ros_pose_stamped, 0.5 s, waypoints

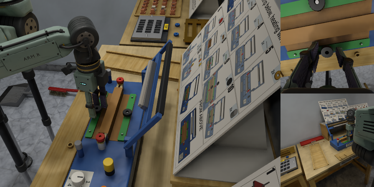R 551 -226 89, 0 0 -100, -19 -98 0, 39. Base. Camera 793 -822 660, -13 76 -64, 99 14 -4
pose: {position: {x: 0.5514, y: -0.2261, z: 0.0890}, orientation: {x: 0.995, y: -0.096, z: -0.001, w: 0.001}}
gripper: {position: 0.0393}
base: {forward: 0.0000, left: 0.0000, turn_left: 0.000}

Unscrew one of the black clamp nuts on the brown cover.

pose: {position: {x: 0.5514, y: -0.2260, z: 0.0884}, orientation: {x: 0.995, y: -0.096, z: -0.002, w: 0.002}}
base: {forward: 0.0004, left: 0.0006, turn_left: 0.000}
